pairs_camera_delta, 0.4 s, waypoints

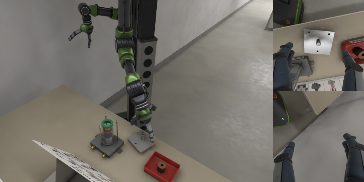R -412 -354 1478, -51 79 34, -77 -25 -59, 126, tips 0 -75 146, 12 74 147, -12 74 147. L 30 204 1045, -3 80 60, 61 49 -63, 126, tips 0 75 145, 12 -74 146, -12 -74 146. Base. Camera 882, 4 -80 -59

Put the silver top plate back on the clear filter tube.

R: position x=+0 y=+0 z=+0 index index_x=+0 index_y=+0 index_z=+0 middle middle_x=+0 middle_y=+0 middle_z=+0 | L: position x=-5 y=+48 z=+35 rotation rx=-0.3 ry=+0.0 rz=-0.1 index index_x=+0 index_y=+0 index_z=+0 middle middle_x=+0 middle_y=+0 middle_z=+0 | base forward=+0 left=+0 turn_left=+0.0
